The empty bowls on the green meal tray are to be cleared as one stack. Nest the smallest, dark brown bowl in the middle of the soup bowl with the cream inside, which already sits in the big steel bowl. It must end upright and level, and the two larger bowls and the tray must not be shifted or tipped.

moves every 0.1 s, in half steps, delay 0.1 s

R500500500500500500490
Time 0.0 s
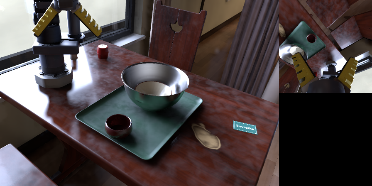C534 R464552376499600501401500485088e444497419

R509510507
R523526520500500500473
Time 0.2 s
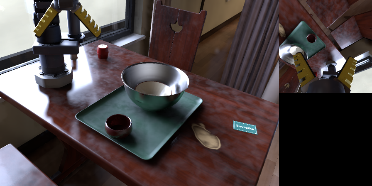C534 R464552376499600501401500485080e444497419

R536548532
R547568539500500500474
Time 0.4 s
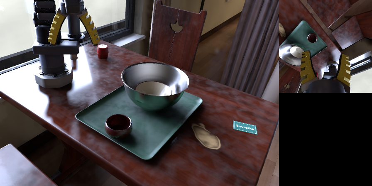C534 R467556379499600501401499485061e445497421

R548580544
R546584541500500500475
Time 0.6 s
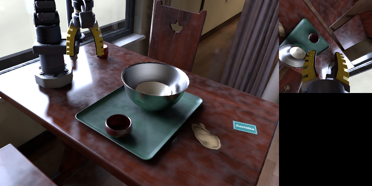C534 R473564383499600501401499485043e449499423

R543588537
R541590534498500498484
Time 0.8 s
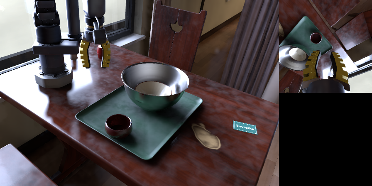C534 R479577389499600501401499485024e456504425

R539592534
R536594532
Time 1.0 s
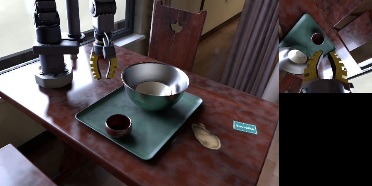C534 R483587392500600500401500485014e461509426

R534596529
R532596529
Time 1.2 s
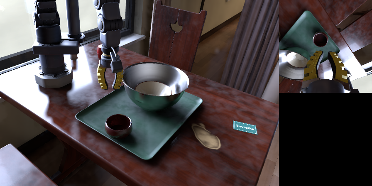C534 R487598396500600500401500485014e465515426

R529590524
R525584520
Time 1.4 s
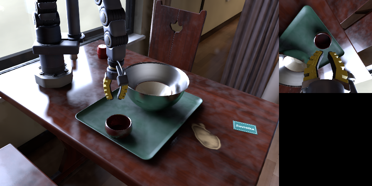C534 R489605398500600500401500485014e468519426

R518570517
R511552510
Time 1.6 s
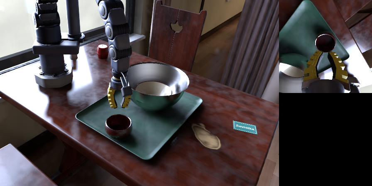C534 R492616400500600500401500485014e473528425

R505534507
hold
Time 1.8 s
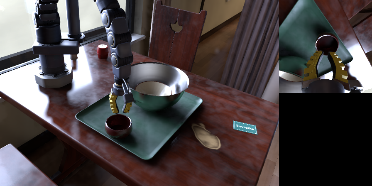C534 R493620401500600500401500485014e474530425

hold
hold
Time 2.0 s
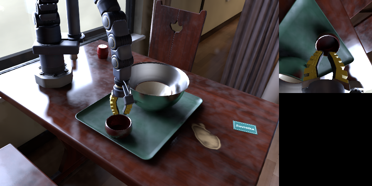C534 R493620401500600500401500485014e474531425

R498504500
R492526497
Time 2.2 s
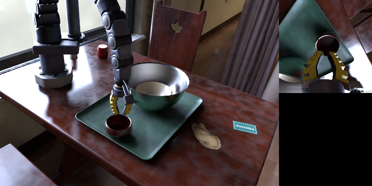C534 R493620401500600500401500485014e474531425

R488546496
R492552499
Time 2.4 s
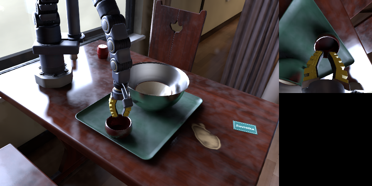C534 R492624401500600500401500485014e474533424

R498548500
R500534500
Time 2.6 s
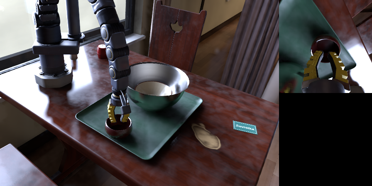C534 R491631401500600500401500485014e475539422

R500520500500500500540
R500512500500500500540
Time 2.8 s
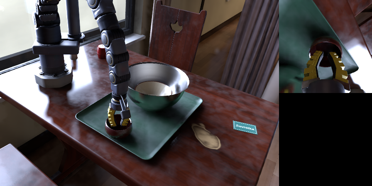C534 R491633401500600500401500485014e475540421

R498508500500500500535
hold
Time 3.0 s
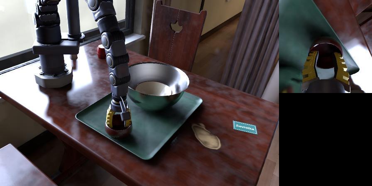C534 R491634401500600500401500485042e475542421

hold
hold
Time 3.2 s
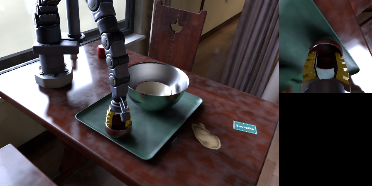C534 R491634401500600500401500485042e475542421

hold
hold
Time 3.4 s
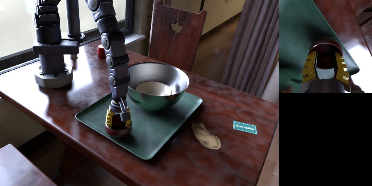C534 R491634401500600500401500485042e475542421

hold
hold
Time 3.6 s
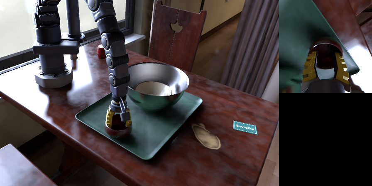C534 R491634401500600500401500485042e475542421

hold
hold
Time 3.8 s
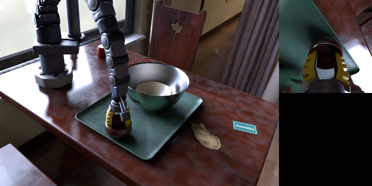C534 R491634401500600500401500485042e475542421

R500480500
R500454502
